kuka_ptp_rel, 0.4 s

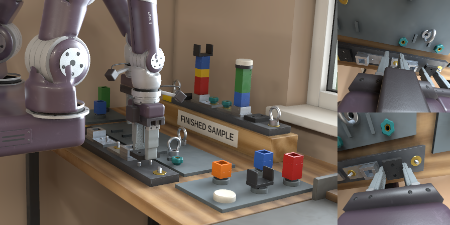R joints -9 12 31 128 0 9 10, 301 -152 56, 0 0 -100, -2 -100 0, 47. L joints -31 18 29 102 1 32 30, 368 5 90, -1 0 -100, -1 -100 0, 28. Torso joints 650. Base. Camera -398 -1258 448, 56 80 -22, 83 -56 4

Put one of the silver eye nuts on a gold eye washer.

R: PTP_REL {A1 -0.01, A2 0.00, A3 0.01, A4 0.01, A5 -0.04, A6 -0.02, A7 0.05}
R: GRIP(37.1)
L: PTP_REL {A1 4.44, A2 7.63, A3 -3.65, A4 -10.01, A5 -0.13, A6 5.58, A7 30.90}
